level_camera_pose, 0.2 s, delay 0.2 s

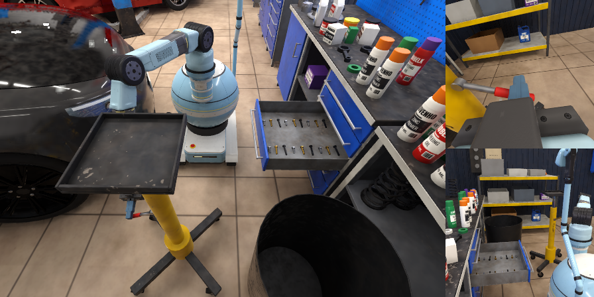R -395 853 351, 6 20 -98, -100 0 -7, 0. Camera 967, 1 76 65, 100 -1 0
R401713338506520402400500493000

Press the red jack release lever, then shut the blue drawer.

hold
